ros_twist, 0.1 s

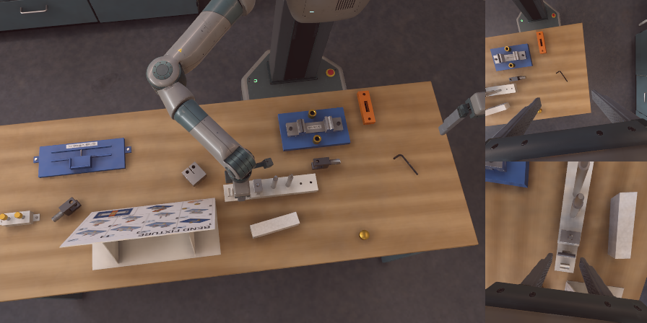R 653 -370 60, -1 0 -100, 100 -1 -1, 68. L 644 248 376, 0 0 -100, 0 100 0, 128. Base. Camera 1017 -410 1413, -32 4 -95, 12 99 0

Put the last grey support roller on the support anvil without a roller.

right_twist: {linear: {x: 0.000, y: 0.000, z: 0.000}, angular: {x: 0.00, y: 0.00, z: 0.00}}
right_gripper: {position: 0.068}
left_twist: {linear: {x: 0.000, y: 0.000, z: 0.000}, angular: {x: 0.00, y: 0.00, z: 0.00}}
left_gripper: {position: 0.128}
cmd_vel: {linear: {x: 0.000, y: 0.000}, angular: {z: 0.00}}
